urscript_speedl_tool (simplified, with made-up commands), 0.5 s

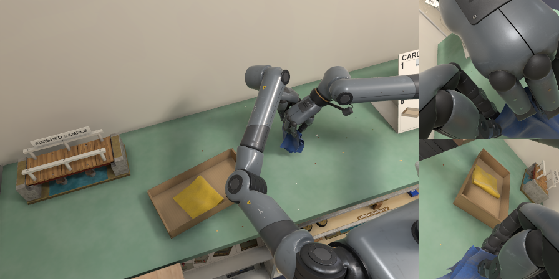R 235 880 737, -3 99 10, -95 0 -31, 1, tips 16 37 123, 24 54 125, 6 56 124, -13 53 122. L 213 881 813, 1 100 -3, -95 0 -30, 0, tips 16 -35 125, 24 -50 125, 6 -51 126, -13 -48 121. Camera 1027, -5 77 63, 100 7 0

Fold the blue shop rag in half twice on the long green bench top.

right: speedl(in_tool([0.018, 0.084, 0.006, 0.00, -0.01, 0.02]), a=5)
right: rq_move(255)
right: set_thumb([0.000, 0.000, 0.000])
right: set_index([0.000, 0.000, 0.000])
right: set_middle([0.000, 0.000, 0.000])
right: set_ring([0.000, 0.000, 0.000])
left: speedl(in_tool([0.021, 0.086, 0.007, 0.00, 0.00, 0.00]), a=5)
left: rq_move(255)
left: set_thumb([0.000, 0.000, 0.000])
left: set_index([0.000, 0.000, 0.000])
left: set_middle([0.000, 0.000, 0.000])
left: set_ring([0.000, 0.000, 0.000])
